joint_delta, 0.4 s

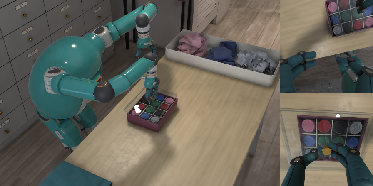R joints 124 44 -75 93 102 -92 -13, 494 -12 122, 1 0 -100, 0 100 0, 14, tips 0 -17 145, 12 14 146, -12 14 147. L joints 126 80 -62 126 -64 100 -34, 386 179 214, 9 -1 -100, -38 -92 -2, 46, tips 0 32 130, 12 -31 131, -12 -31 131. Torso joints 380. Base. Camera 1045 -1312 1262, -34 71 -62, 91 41 -2

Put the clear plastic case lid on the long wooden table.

R462687510635515503445486t500517492i500488495m500488495 L459349450456354411406499t500500500i500500500m500500500 B500500500
